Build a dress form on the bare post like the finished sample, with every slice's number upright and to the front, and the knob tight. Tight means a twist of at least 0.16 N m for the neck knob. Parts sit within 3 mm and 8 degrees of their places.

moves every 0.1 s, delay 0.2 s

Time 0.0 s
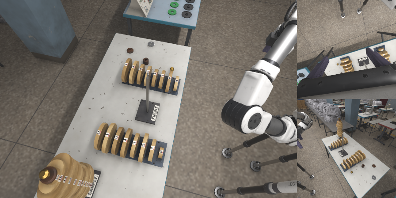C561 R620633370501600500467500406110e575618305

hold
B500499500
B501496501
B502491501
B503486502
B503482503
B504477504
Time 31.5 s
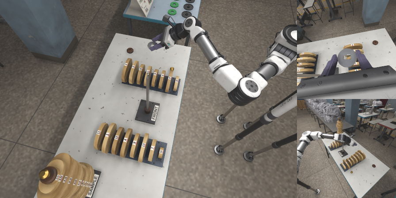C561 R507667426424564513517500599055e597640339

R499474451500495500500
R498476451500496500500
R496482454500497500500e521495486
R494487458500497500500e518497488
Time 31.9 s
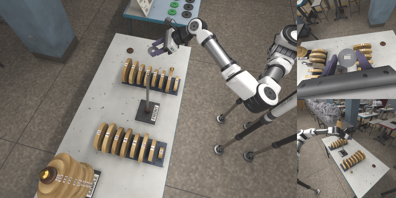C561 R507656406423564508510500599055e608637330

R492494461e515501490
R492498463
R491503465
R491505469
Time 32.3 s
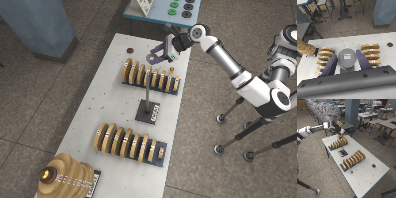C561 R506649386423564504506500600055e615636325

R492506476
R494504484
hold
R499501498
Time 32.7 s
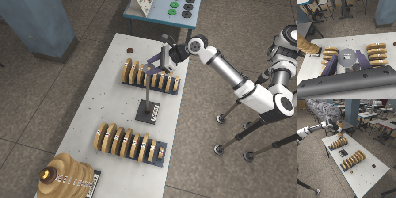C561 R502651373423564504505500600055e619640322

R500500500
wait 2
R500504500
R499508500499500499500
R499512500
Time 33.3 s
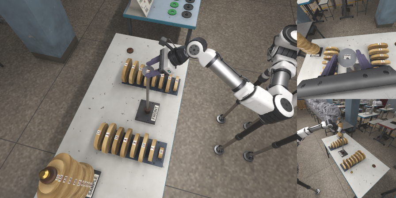C561 R502651371423564504505500600055e620641322

R499513501
R500514500
R500513500e503503498
R500513500e503503498
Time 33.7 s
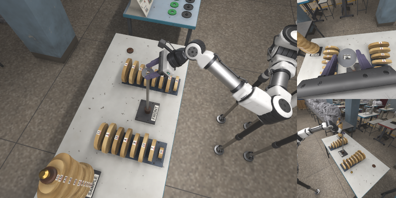C561 R501655371424564504505501600055e619643322

R500513501
R500515500
R500516500
R500523500
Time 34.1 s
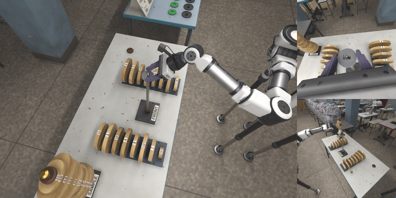C561 R501660371424564504505501600055e620645321

R500531501
R499538501
R499539500
R499540500
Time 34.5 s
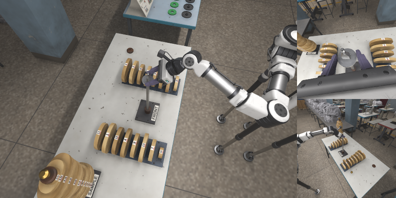C561 R502668371424564504505501600055e621650321

R499541500
R500542500
R499543500
R499543501
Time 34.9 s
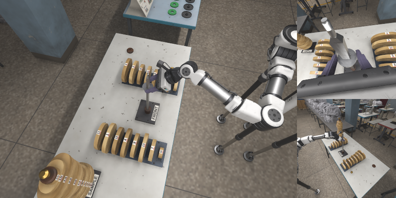C561 R501686371424565504505500600055e622660320

R499542501
R499542501
R500542500
R500541501
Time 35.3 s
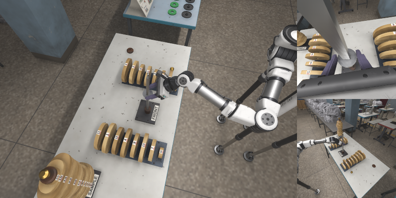C561 R501701371424565504505501600055e623670321

R499541501
R499540500
R499540500
R500538500
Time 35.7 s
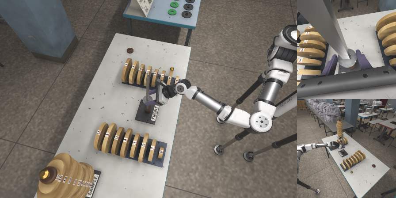C561 R501719371424564504505501600055e625679323

R500534501
R500526501
R500519501
R500514501
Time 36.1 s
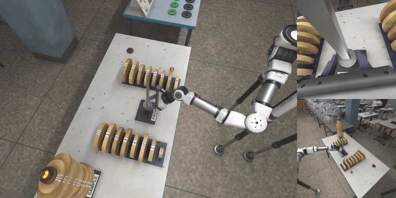C561 R501734371424564504505501600055e626687326

R500513500
R500511500
R500509500
hold
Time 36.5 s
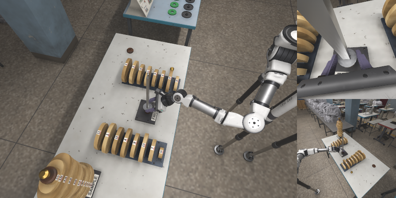C561 R501741371424564504505501600055e626691328

hold
hold
R500500500500500500514
hold
hold
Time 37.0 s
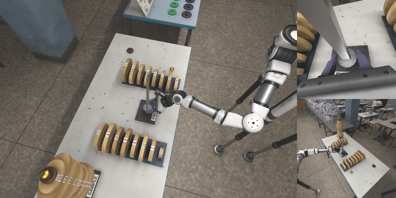C561 R501744371424564504505501600055e626692328

hold
hold
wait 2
R504497499
R508493499
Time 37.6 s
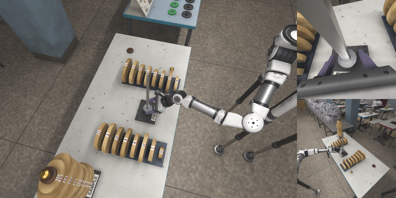C561 R501744371424564504505501600069e626692328

R514488499
R518484499501500500467
R521482498501498499500
R521481497501496497500
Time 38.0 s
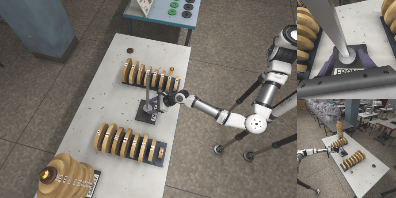C561 R505740371424564504505501600069e629691327

R519481496503493495500
R518480496505490494500
R517479496506487492500
R518479496506485491500
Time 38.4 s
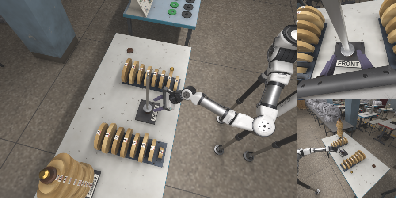C561 R514733370426568501498497600052e634688323

R518479495506484491500e496495499
R518480495506484491500
R518480496507484490500
R517479496507484490500
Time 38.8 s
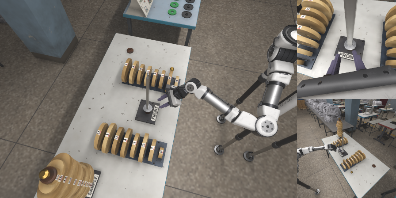C561 R520725368434575494480491597036e634685322

R518479497506485490500
R518479497506485491500
R516482498506487492500
R513485498505489493500
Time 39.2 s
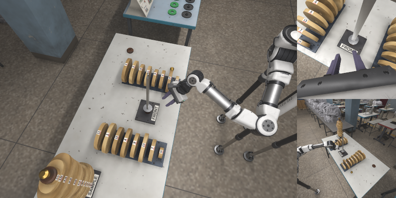C561 R528716367448584488455485588036e632682321

R508490499503492495500
R505493499501495497500
hold
hold
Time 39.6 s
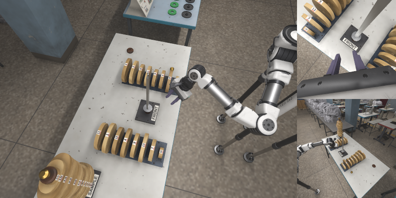C561 R533710366457589486442484580036e629679321

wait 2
B501503500
B503508500
B506515500
R499501499501499500500 B508521500
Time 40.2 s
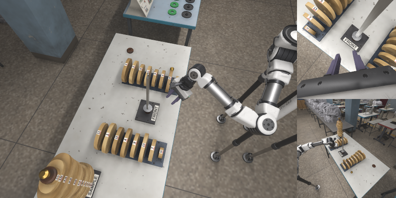C561 R533710366457589486441485579036e629679321

B510526500
R500500500 B512531500
B514535500
B515539500
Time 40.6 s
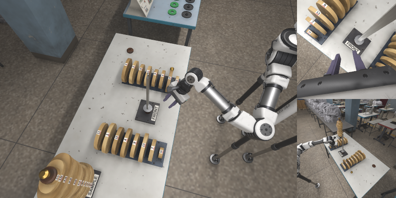C561 R529710359457589486441484579036e624679315

B516541500
B517543500
B517545500
B517546500
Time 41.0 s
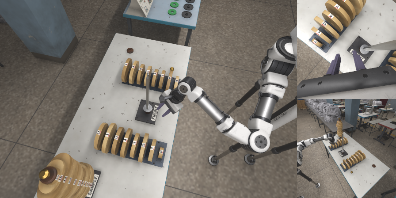C561 R519710346457589486441484579036e615679301

B517545501
B517543501
B516541500
B515539500
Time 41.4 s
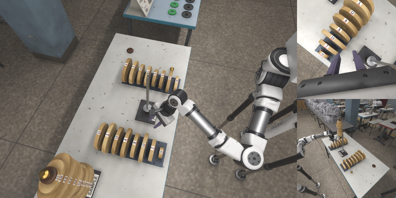C561 R508710330457589486440484579036e604679285

B514535500
B512531500
B510525500
B508520500
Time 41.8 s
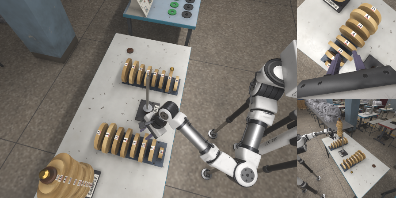C561 R499710315458589486440484579036e594679271

B506514500
B503508500
hold
hold
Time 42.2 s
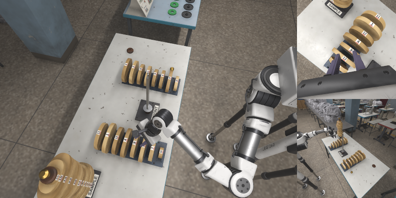C561 R494710309458589486440484579036e589679264

hold
hold
hold
hold
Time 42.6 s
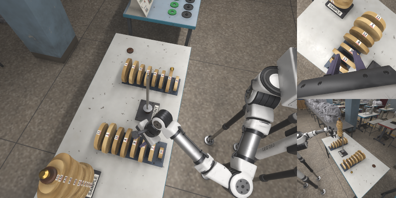C561 R493709308457589486440484579036e588679263

hold
R497500501501499499500
R493501503502497498500
R485502505503493497500
R479504507504490495500
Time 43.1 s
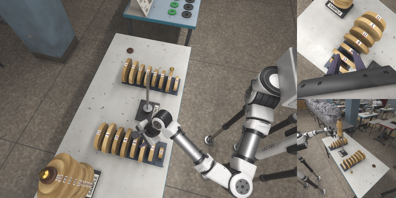C561 R493710308458590486440484578036e588679263

R472505509505488493500
R468505511506486492500
R466505512507484492500
R465505512507484492500
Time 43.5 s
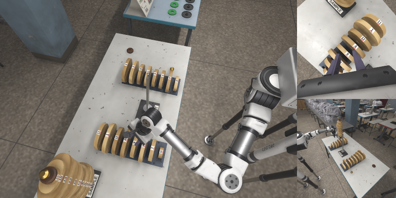C561 R485711310466593487430484570036e577678268

R465505512507484491500
R465505513508484491500
R465505513507484492500
R466506512507484493500
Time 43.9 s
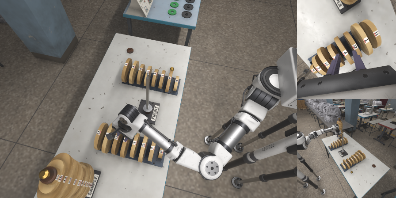C561 R473713314478597490416487553036e561676280

R469507511506486493500
R473509509505489494500
R480515507502493495500
R486521504501496496500
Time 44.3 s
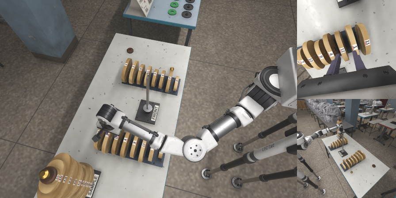C561 R457716319493600498405494530036e547671295

R491520501500498498500
R495514500
R498507500499500500500
hold
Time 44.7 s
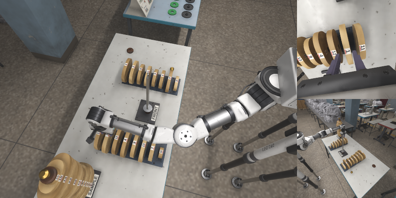C561 R451723321500600500403500523036e540670306

hold
hold
R500503500
R499506501
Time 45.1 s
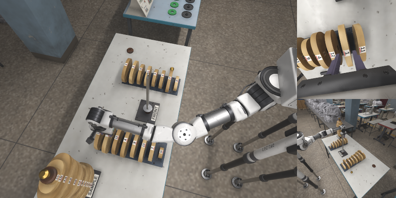C561 R451725321500600500403500523036e540670307

R499510501
R500512501e500502501
R500513500
R500512500
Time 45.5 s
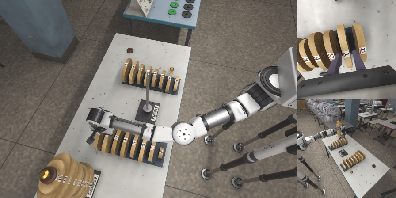C561 R450727321500600499403500523036e540671308

R500511500
R500508500
hold
R500501500
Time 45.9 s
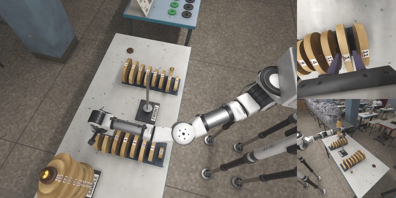C561 R450732321500600499403500523036e540672308

R500500500500500500464
hold
hold
hold
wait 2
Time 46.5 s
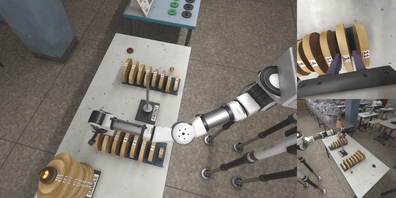C561 R450733322500600499403500523034e540673309

hold
hold
R499495500
R499489500
R500477500
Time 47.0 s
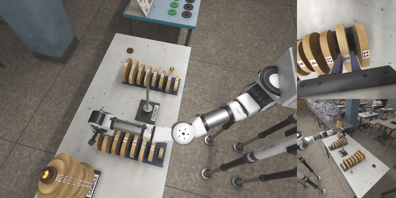C561 R450733321500600499403500523021e540673309

R501468500
R501461500
R500459501
R500458500
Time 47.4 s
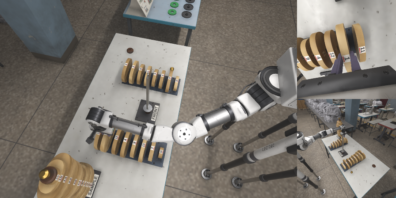C561 R450725321500600499403500523021e540670307

R500457500e499477497
R501457499501499503500e503480489
R503458499501499506500
R505464498502498511500
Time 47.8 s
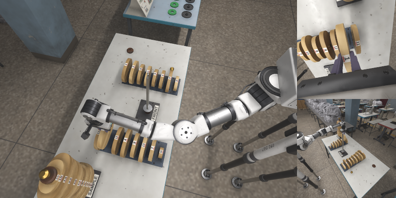C561 R450706322499600499403500523021e539662306

R506471499503497515500
R507476498504496518500
R509479498503496519500
R510480497503496519500e527516467
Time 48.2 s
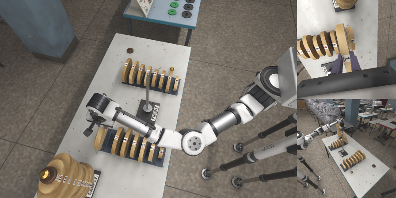C561 R452693321482598502403482519021e544660296

R510479498503497519500e526514471
R510478497504497518500
R510478498504497518500
R510479498504496518500
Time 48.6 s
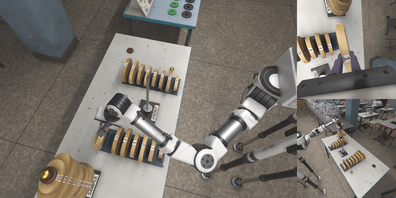C561 R456684320456590503411456513021e555667283

R510479498503496519500
R509481498503497517500
R507484498502498514500
R504489499502498509500
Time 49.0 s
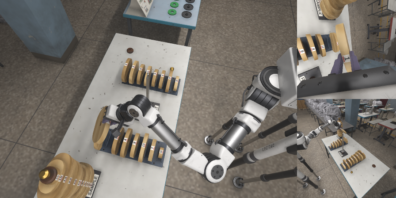C561 R460676319434575504425434506021e565674276

R502493499501499506500
R501496500
hold
hold
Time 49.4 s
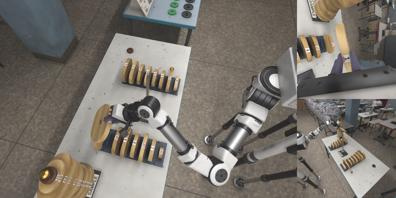C561 R461672319426567504433426504021e570679274

hold
B499500500
B491499500
B476497500
B459494500
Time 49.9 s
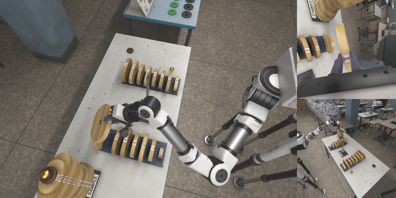C561 R462671319426567504433426504021e570679273

B448493500
B445493500
B449494500
B461495500
